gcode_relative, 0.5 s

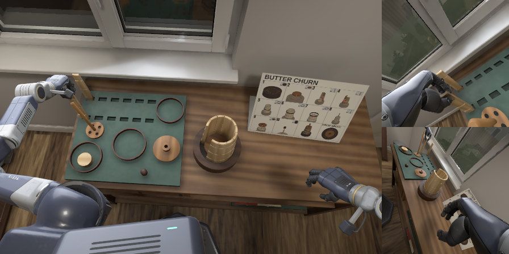R 404 -339 353, 0 0 -100, 57 82 0, 32, tips 15 23 124, 24 70 126, 6 70 125, -10 40 66, -22 38 59. L 449 626 221, 1 0 -100, -95 -32 -1, 5, tips 15 -37 124, 25 -57 126, 7 -57 125, -10 -42 56, -22 -42 51. Base. Camera 123 -34 1195, 36 14 -92, 38 -93 0

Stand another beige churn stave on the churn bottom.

T2 G91 G1 X12.4 Y-40.9 Z68.4 A0.0 B0.3 C-4.5 S0.0
